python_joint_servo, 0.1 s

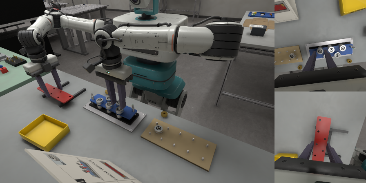R joints 117 58 -112 104 -76 88 -47, 446 -309 50, -1 0 -100, -100 2 1, 56. L joints 113 24 -96 104 111 -88 -102, 393 57 88, -1 0 -100, -1 -100 0, 36. Torso joints 266. Base. Camera 741 391 492, -66 -46 -60, -54 84 -5
right.servo_j([2.044, 1.020, -1.962, 1.810, -1.329, 1.538, -0.817])
right.gripper.move(0.056)
left.servo_j([1.968, 0.417, -1.684, 1.822, 1.944, -1.533, -1.778])
left.gripper.move(0.036)
torso.move(0.266)
base.move(0.000, 0.000, 0.000)

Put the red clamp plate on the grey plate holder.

right.servo_j([2.014, 1.028, -1.972, 1.827, -1.358, 1.503, -0.807])
right.gripper.move(0.046)
left.servo_j([1.969, 0.418, -1.684, 1.823, 1.944, -1.533, -1.778])
